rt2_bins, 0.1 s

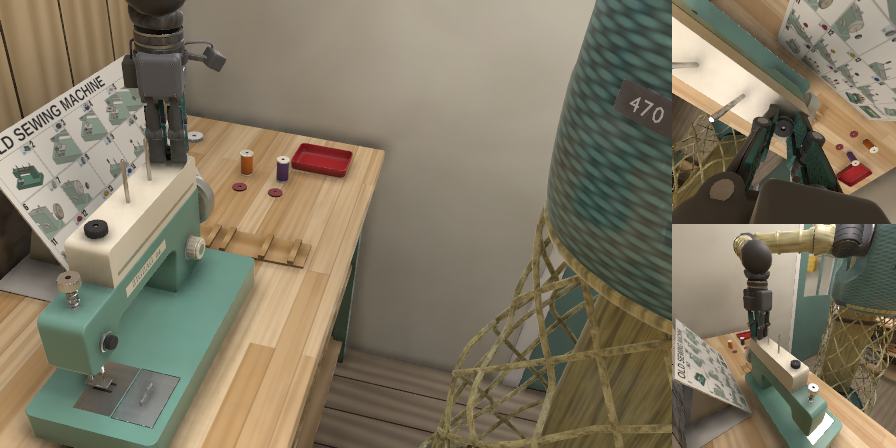R 473 -510 270, 0 0 -100, -33 -94 0, 22. Base. Camera 634 266 694, -41 -70 -58, -89 45 9

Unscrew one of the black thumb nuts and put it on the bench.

0 128 128 128 128 127 166 228 128 128 128
